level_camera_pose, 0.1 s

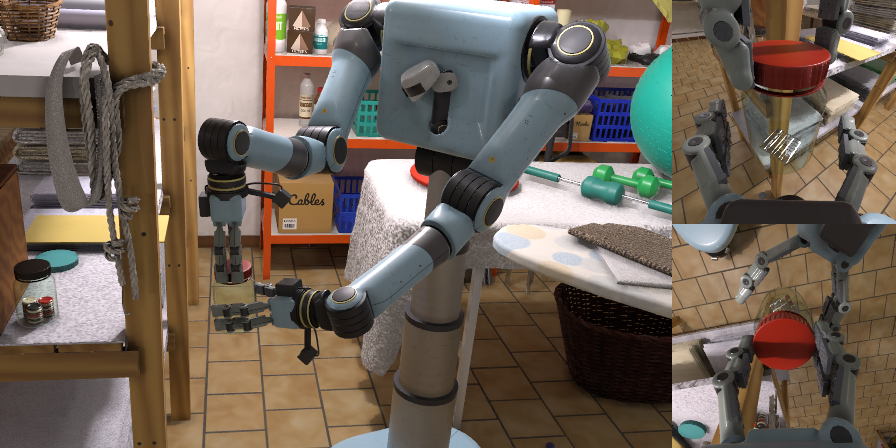R -148 547 1105, 7 100 -2, 0 -2 -100, 61. L -143 611 1104, -86 22 46, 47 -1 88, 102. Camera 731, 2 38 93, 100 -6 0
R463637526507600498500498400061 L464653526414522546547499588102

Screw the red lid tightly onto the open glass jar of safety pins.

R463636526507600498500498400040 L461654528414522546547499588096
